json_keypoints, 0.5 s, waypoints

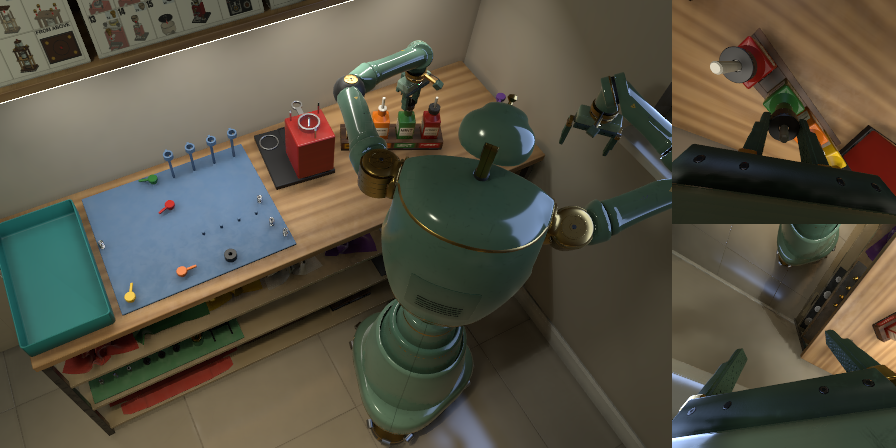R 397 -261 1186, 0 0 -100, 0 100 0, 110. L 574 265 987, 0 0 -100, -87 49 0, 37. Base. Camera -905 76 2451, 53 15 -83, 33 -94 4
{"right": {"points": [396.8, -260.3, 1305.8, 396.9, -325.6, 1185.9, 396.9, -195.6, 1185.6]}, "left": {"points": [574.0, 264.7, 1107.5, 549.2, 278.9, 987.5, 599.1, 251.1, 987.5]}, "base": [0.0, 0.0, 0.000]}

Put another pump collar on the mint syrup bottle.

{"right": {"points": [396.9, -260.4, 1305.8, 397.0, -325.7, 1185.9, 397.0, -195.7, 1185.6]}, "left": {"points": [574.8, 264.1, 1094.3, 554.2, 275.7, 974.3, 595.2, 252.8, 974.3]}, "base": [0.1, -0.2, 0.000]}
